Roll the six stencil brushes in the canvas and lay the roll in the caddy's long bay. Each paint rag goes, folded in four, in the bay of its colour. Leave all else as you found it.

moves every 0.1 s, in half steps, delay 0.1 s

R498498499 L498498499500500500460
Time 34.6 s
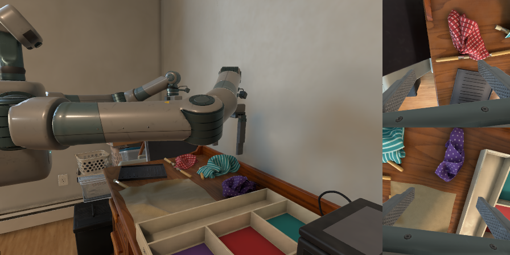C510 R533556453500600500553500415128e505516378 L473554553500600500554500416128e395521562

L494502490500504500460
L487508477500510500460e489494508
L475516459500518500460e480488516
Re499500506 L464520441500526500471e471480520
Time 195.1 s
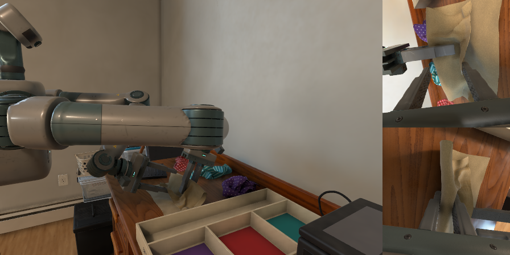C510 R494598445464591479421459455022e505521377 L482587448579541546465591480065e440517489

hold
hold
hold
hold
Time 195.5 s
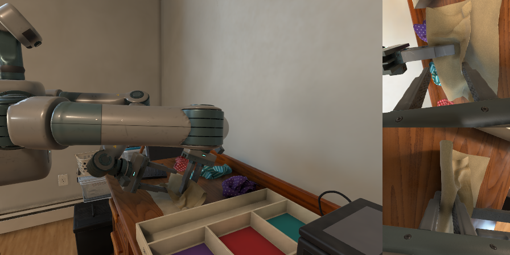C510 R494598445464591479421459455022e505521377 L482587448579541546465591480065e440517489

hold
hold
hold
hold
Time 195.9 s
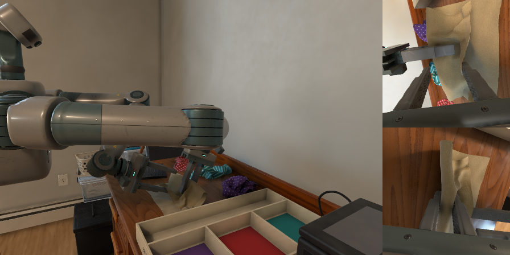C510 R494598445464591479421459455022e505521377 L482587448579541546465591480065e440517489

hold
hold
hold
hold
hold
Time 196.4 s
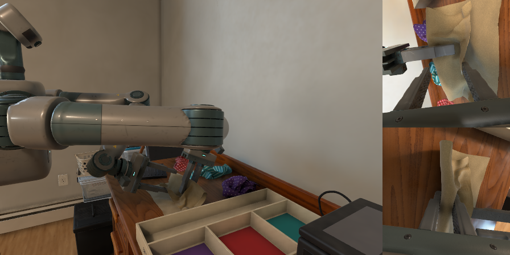C510 R494598445464591479421459455022e505521376 L482587448579541546465591480065e440517489

hold
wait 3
R497498501501500498508
hold
hold
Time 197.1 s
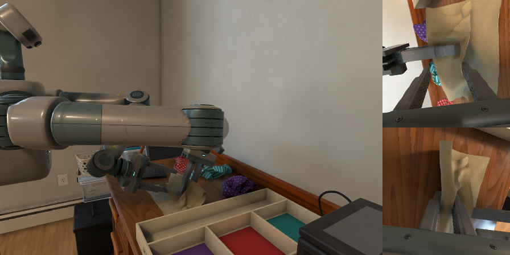C510 R494598445465591480421459454022e505520376 L482587448579541546465591480065e440517489

hold
hold
hold
hold
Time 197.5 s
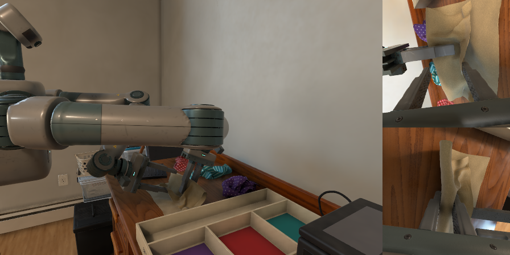C510 R494598445465591480421459454022e505520376 L482587448579541546465591480065e440517489

hold
hold
hold
hold
